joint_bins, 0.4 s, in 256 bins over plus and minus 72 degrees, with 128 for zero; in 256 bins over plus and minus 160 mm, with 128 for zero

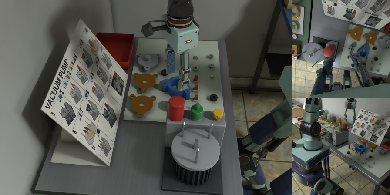R joints -3 14 -7 105 2 62 -23, 471 -23 250, -1 0 -100, 31 -95 0, 66. Torso joints 352. Base. Camera 602 641 873, -4 -68 -73, -100 9 -2

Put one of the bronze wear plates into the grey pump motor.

137 137 130 119 129 129 95 134 128 128 128 128
